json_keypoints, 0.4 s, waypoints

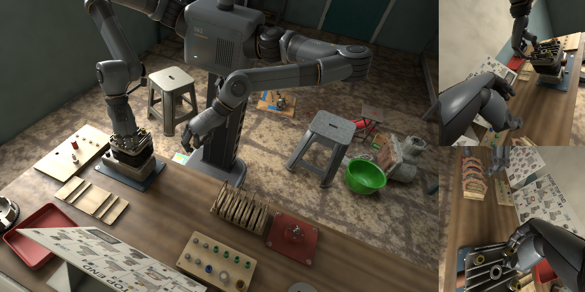R 567 -74 199, -13 -17 -98, 66 72 -22, 21, tips 17 28 124, 25 66 124, 6 66 125, -13 40 66. L 505 144 243, 0 0 -100, -83 56 0, 47, tips 17 -15 124, 26 -78 125, 6 -78 125, -13 -40 66. Base. Camera 1014 400 832, -65 -24 -72, -43 90 9
{"right": {"points": [582.8, -53.1, 316.0, 553.4, -88.7, 203.4, 580.4, -59.1, 194.4], "thumb": [16.7, 28.2, 123.9], "index": [25.2, 65.8, 124.3], "middle": [5.6, 65.8, 124.6], "ring": [-13.1, 40.3, 66.3]}, "left": {"points": [504.9, 144.6, 362.8, 476.9, 163.4, 242.9, 532.3, 125.5, 242.8], "thumb": [16.5, -14.7, 123.6], "index": [26.4, -78.5, 124.9], "middle": [5.6, -78.4, 124.8], "ring": [-13.1, -40.1, 66.2]}, "base": [0.0, 0.0, 0.000]}

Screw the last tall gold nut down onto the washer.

{"right": {"points": [565.8, -48.9, 315.6, 568.2, -95.8, 203.3, 566.2, -55.8, 194.0], "thumb": [16.6, 28.3, 123.9], "index": [25.7, 65.8, 124.3], "middle": [5.6, 66.3, 124.6], "ring": [-13.4, 41.0, 65.6]}, "left": {"points": [505.2, 144.7, 362.7, 477.1, 163.7, 242.8, 532.7, 125.6, 242.6], "thumb": [16.4, -14.9, 123.6], "index": [26.3, -79.2, 125.0], "middle": [5.6, -78.7, 124.8], "ring": [-13.4, -40.0, 65.5]}, "base": [0.1, 0.0, 0.000]}
